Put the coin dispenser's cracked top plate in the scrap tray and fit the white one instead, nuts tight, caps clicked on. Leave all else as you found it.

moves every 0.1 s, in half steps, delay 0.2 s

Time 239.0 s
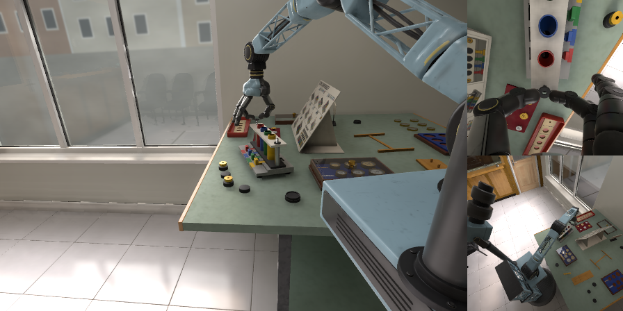C522 R522575537498600499402498482015t500479658i530595676m500517660r470595676e571467439

R500508500
R501510498
R501508498
R501508498
R503508499
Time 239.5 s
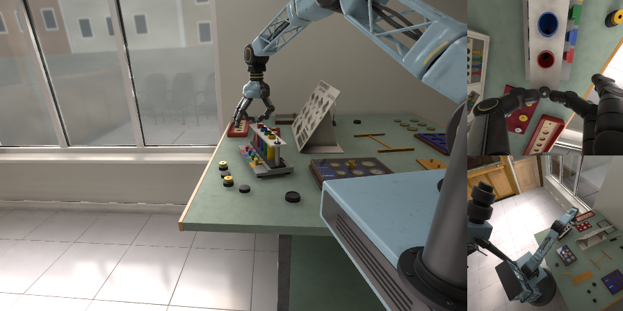C522 R522577537498600499402498482015t500479658i530596676m500517660r470595676e571468439

R503508499
R502508501
R500508500
hold
hold
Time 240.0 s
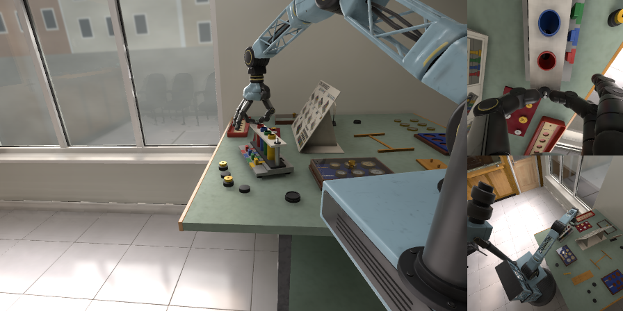C522 R522579537498600499402498482015t500479658i530595676m500517660r470595676e571469440

hold
Rt500502499i500499500m500496498
R500498500500498500500t500500501i500499500m500499500
R500498500500496500500t500499500i500501500m500501500
R500496500i500501500
R501482498t500498500m500502500
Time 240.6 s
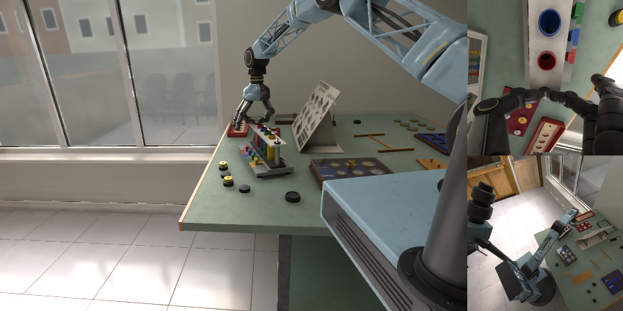C522 R522579537498600499402498480015t500478658i530596676m500517660r470595676e571469440

R500464496t500496500i500513493m500505500r500513493
R494450484t500494500i500519489m500507500r500519489
R486446470i500522486m500506500r500523486
R475454442501500498500i500516489r500516489
R467468418i500510492r500511492
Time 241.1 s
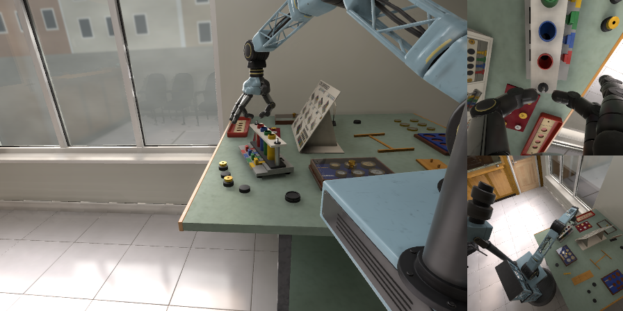C522 R521568532498600499402498480028t500473658i530616664m500524660r470616664e571462436

R463482405i500505495r500506495
R464494404i500503497
R466502405
R465508407
R463512408498502499500r500501499
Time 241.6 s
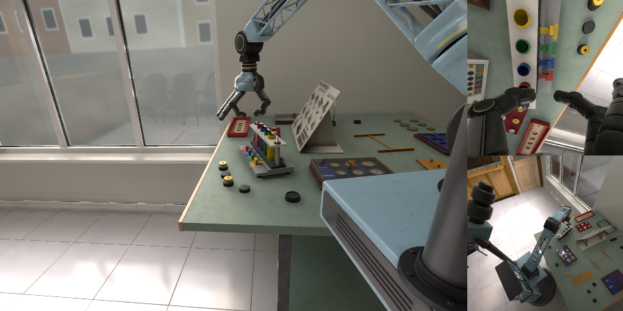C522 R512565509499600500402499480030t500472658i530624657m500525660r470624658e569445421

R462516410
R462520410
R462524410
R462530410
R465538409
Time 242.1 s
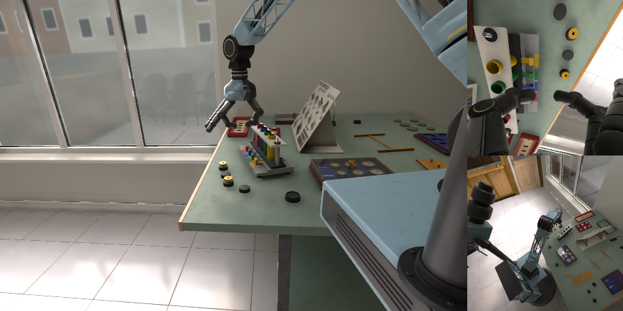C522 R502570484499600500402499481030t500472658i530624657m500525660r470623658e565437410

R464544411
R464550415500502500500
R469560426
R479564437
R486562458
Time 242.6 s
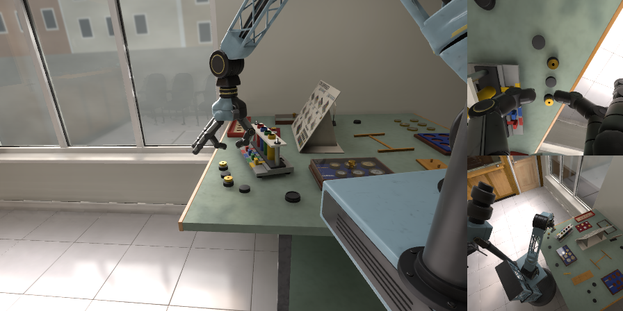C522 R492584461499600500402499482030t500472658i530624657m500525660r470623658e557436404

R491556477
R496544491
R499528497
R500512500500500500500
hold
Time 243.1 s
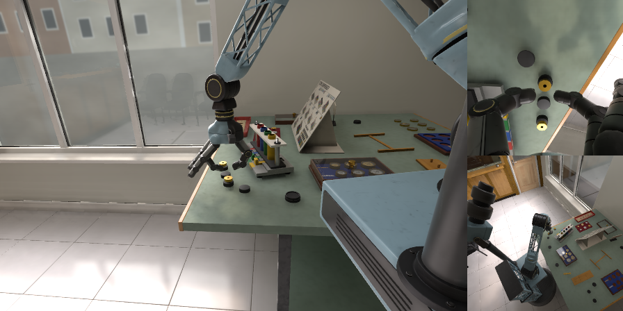C522 R490597455499600500402499482030t500472658i530624657m500525660r470623658e551441407

hold
hold
R502510501
R501522503
R501528503
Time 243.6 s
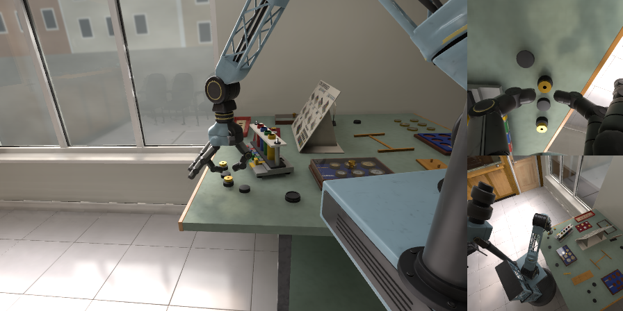C522 R490598455500600500402499482030t500472658i530624657m500525660r470623658e550441408

R499526502
R500520500
R500514500
R500506500
hold
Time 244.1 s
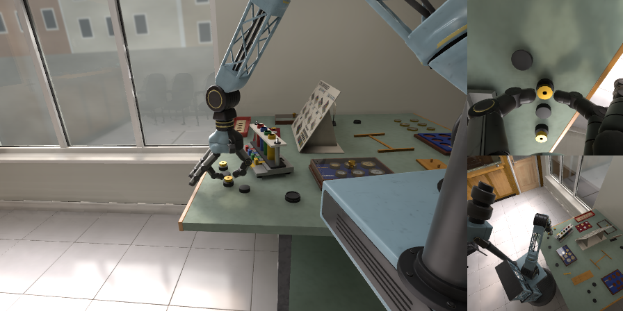C522 R490605455500600500402500482030t500472658i530624657m500525660r470623658e548445411

hold
Rt500502500m500498500
Rt500505500m500495500
Rt500505500
Rt500504500m500495500
Rt500503500m500495500
Rt500499499m500498499r500501499
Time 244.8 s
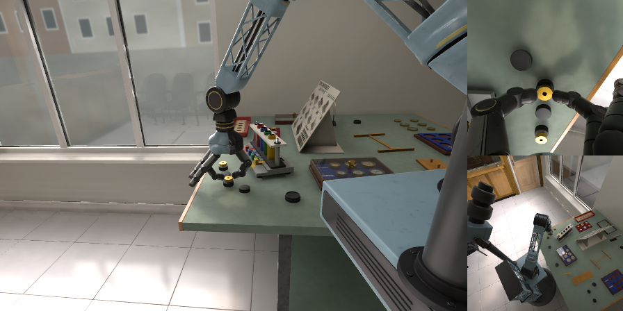C522 R490605455500600500402500482022t500476658i530624657m500521660r470623658e548445411

Rt500501498i500496504m500495497r500499501
Ri500494505r500497503
Rt500504498i500493506m500495498r500496503
R501496498i500494505r500496504
R500492500t500505498i500492506m500494498r500495504
R500488500m500493497r500494505
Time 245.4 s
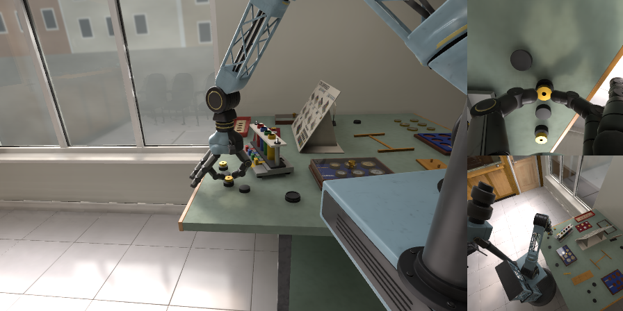C522 R490605455500600500402500482021t500475658i530618662m500520660r470619662e548445410

R500484500t500505498i500495504m500492497
R501472498500498500500t500506497i500494504m500491496r500497502
R504458500500496500500m500490496r500497502e512478481
R511444505500488500500t500507497i500497502r500497502
R521434508500478500500i500496502m500490495r500496503
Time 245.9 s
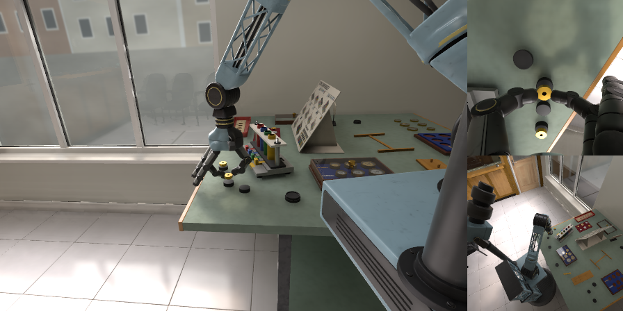C522 R490598455500600500402500481020t500476658i530607670m500520660r470611668e550441408

R536428514500464500500
R546428517498450499500
R550434518498444499500i500496502r500499500
R550442518498442499500i500495502
R550452518500442500500
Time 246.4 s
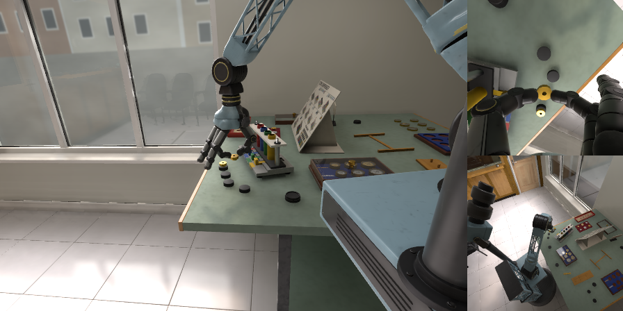C522 R499581458500600500413500451020t500476658i530603673m500520660r470608671e566432404

R552460519500442500500i500495502
R551466516498444499500
R551468516498444499500i500497502
R551472516500442500500
R553476517500442500500
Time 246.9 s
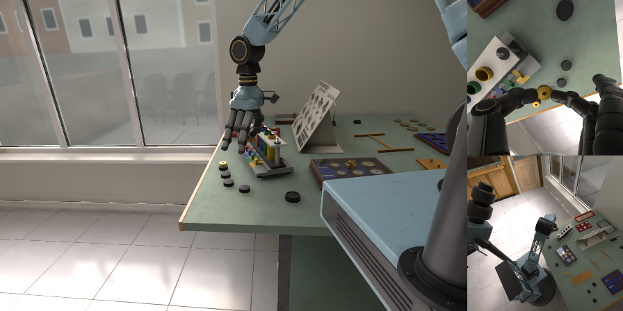C522 R512569463500600500452500412020t500476658i530596675m500520660r470602674e582427402

R552480519500442500500
R552484519500442500500
R555490518500444500500
R553498517500446500500
R544514513500454500500
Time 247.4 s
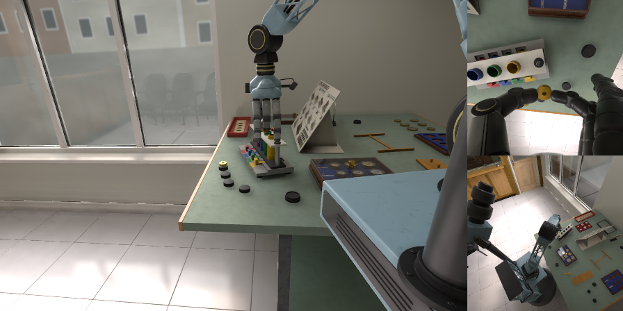C522 R527564468500600500506500400020t500476658i530595677m500520660r470602674e596426402

R530530509501466498500
R514532504501482498500
R504524500
R501512498500500500500
hold
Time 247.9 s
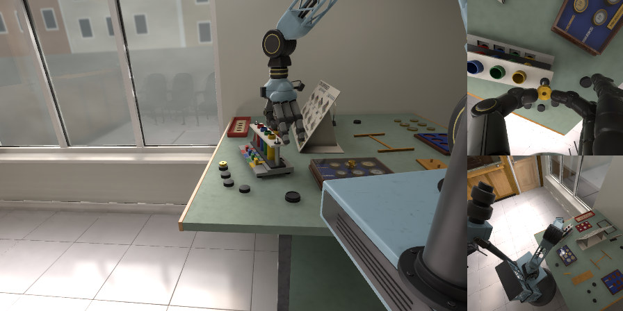C522 R535569470500600500537500407020t500476658i530595677m500520660r470602674e601429406

hold
hold
R500502500500508500500
R501506503500524500500
R499506502500534500500
